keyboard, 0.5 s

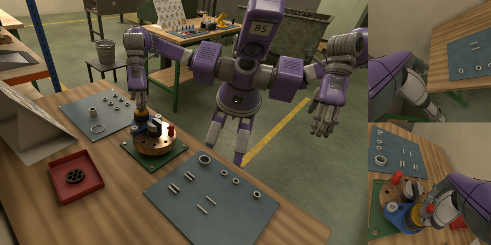R -129 440 687, -2 100 -1, 19 0 -98, 24, tips 15 27 124, 24 66 125, 5 66 125, -11 43 55. L 417 348 515, 0 100 0, 34 0 94, 96, tips 15 12 123, 21 -106 124, 4 -106 125, -13 -107 122. Base. Camera 604, 5 60 80, 100 -8 0

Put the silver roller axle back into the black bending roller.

R> f9 x15
